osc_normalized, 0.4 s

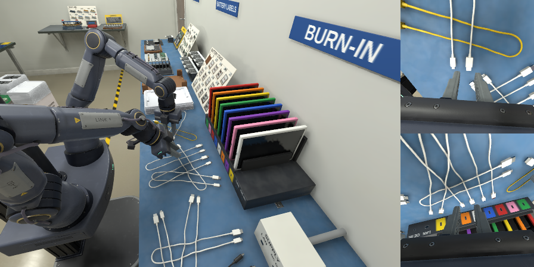R 472 -81 102, 57 14 -81, 0 98 17, 24. L 465 96 60, 0 0 -100, 87 -50 0, 26. Base. Camera 432 -585 607, 20 74 -64, 97 -24 1

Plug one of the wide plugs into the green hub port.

[0.000, 0.000, 0.000, 0.000, 0.000, 0.000, 0.55, 0.022, -0.012, -0.202, 0.006, -0.002, 0.034, 0.47, 0.000, 0.000, 0.000]
